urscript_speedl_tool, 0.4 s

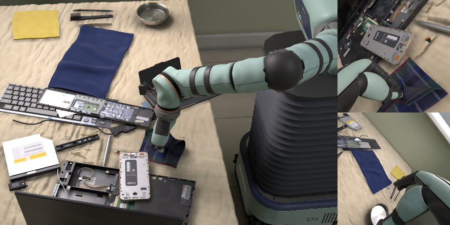R 100 880 1470, 0 100 0, -99 0 -11, 81, tips 13 -10 103, 18 89 104, 3 90 105. L 18 1147 983, 8 94 33, 22 -34 91, 0, tips 13 -32 106, 14 -43 106, 5 -38 53. Camera 1171, 2 72 69, 100 -3 0

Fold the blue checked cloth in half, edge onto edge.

speedl(in_tool([-0.001, 0.000, 0.000, 0.00, 0.00, 0.00]), a=5) # right
rq_move(0) # right
set_thumb([0.000, 0.000, 0.000]) # right
set_index([0.000, 0.000, 0.000]) # right
set_middle([0.000, 0.000, 0.000]) # right
speedl(in_tool([-0.015, -0.059, -0.021, -0.02, -0.04, 0.14]), a=5) # left
rq_move(255) # left
set_thumb([0.000, 0.000, 0.000]) # left
set_index([0.000, 0.000, 0.000]) # left
set_middle([0.000, 0.000, 0.000]) # left
